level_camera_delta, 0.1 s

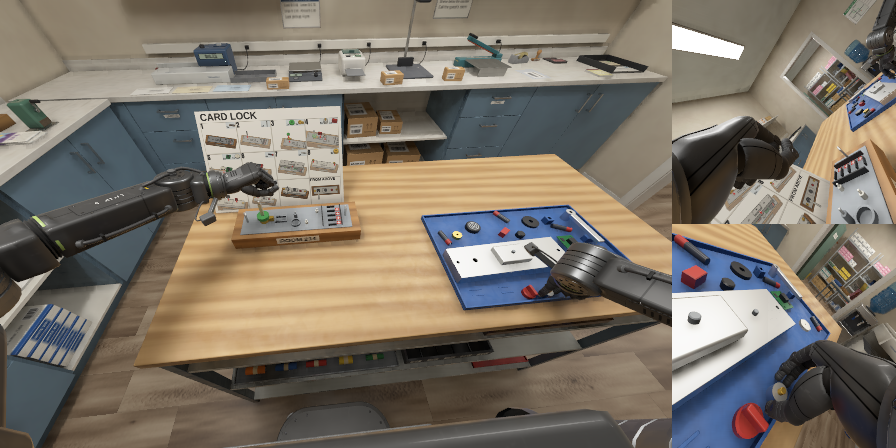R 511 525 255, -1 100 0, 94 1 35, 25, tips 13 20 105, 20 58 106, 6 58 105, -8 34 56, -18 33 51. L -153 378 453, 59 73 34, -67 68 -30, 0, tips 29 -54 85, 17 -35 54, 4 -34 54, -8 -32 49, -19 -32 46. Base. Head -5 48. Camera 549, 0 74 67, 100 0 0

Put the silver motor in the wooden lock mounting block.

R500500500500500500493t499506500i500494500m500495500r500500501l500499500 L500500500500500500500t500499500i500500500m500500500r500500501l500501500 B500500500
